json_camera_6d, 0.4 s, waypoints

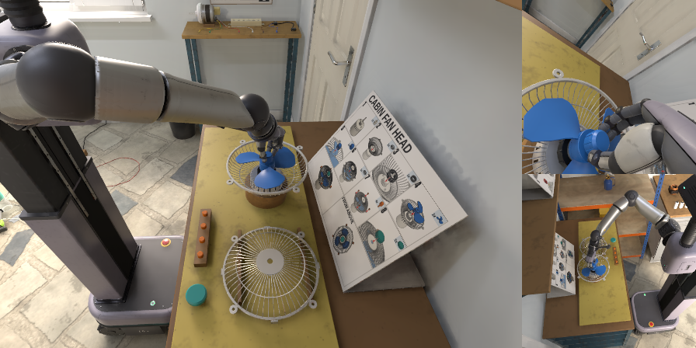R 17 -50 728, -2 73 69, 52 -58 63, 21, tips 12 22 104, 20 56 105, 5 55 105, -8 35 47. Base. Camera 630, 1 -72 -69
{"arm": {"position": [0.017, -0.050, 0.728], "rotation": [-0.856, -0.367, 0.365, 0.517, -0.582, 0.628], "gripper": 0.021, "thumb": [0.012, 0.022, 0.104], "index": [0.020, 0.056, 0.105], "middle": [0.005, 0.055, 0.105], "ring": [-0.008, 0.035, 0.047]}, "base": [0.000, 0.000, 0.000]}

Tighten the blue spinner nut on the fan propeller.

{"arm": {"position": [0.015, -0.050, 0.727], "rotation": [-0.509, -0.599, 0.618, 0.861, -0.349, 0.370], "gripper": 0.006, "thumb": [0.016, 0.034, 0.101], "index": [0.019, 0.051, 0.104], "middle": [0.005, 0.050, 0.103], "ring": [-0.008, 0.035, 0.047]}, "base": [0.000, 0.000, 0.000]}
